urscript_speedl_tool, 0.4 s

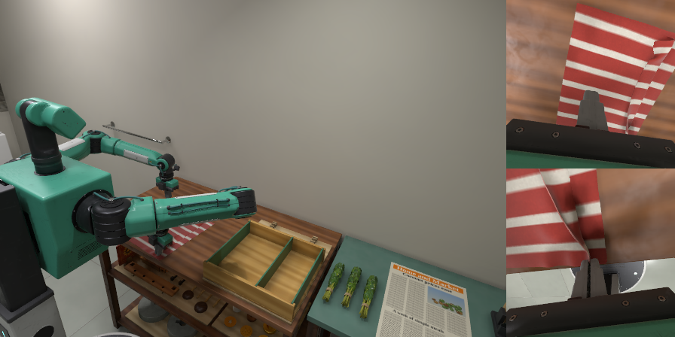R -371 879 1013, -17 98 11, 82 21 -54, 2. L -391 779 1288, 0 100 0, 86 0 -50, 0. Base. Camera 912, 2 41 91, 100 -5 0

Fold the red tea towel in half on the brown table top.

speedl(in_tool([0.000, 0.019, 0.008, 0.58, 0.01, -0.01]), a=5) # right
rq_move(255) # right
speedl(in_tool([0.000, 0.001, 0.000, 0.01, 0.00, 0.00]), a=5) # left
rq_move(255) # left
set_base([0.000, 0.000, 0.000])
